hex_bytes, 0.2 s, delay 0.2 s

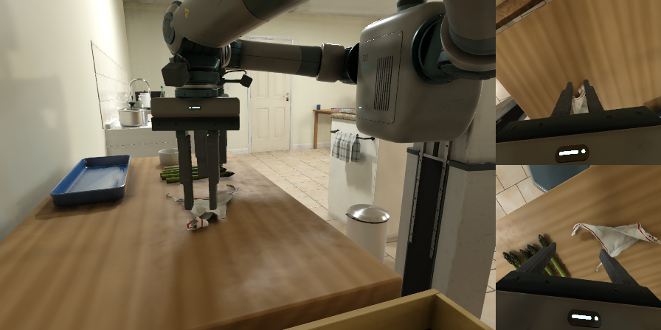R -87 170 692, -1 100 1, -27 1 -96, 110. L -79 173 454, -1 100 -1, -100 -1 -2, 28. Base. Camera 235, 0 24 97, 100 2 0

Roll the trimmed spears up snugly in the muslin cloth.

8207D77F97FF7FE73624F7687B18357FE806790F7A800800800
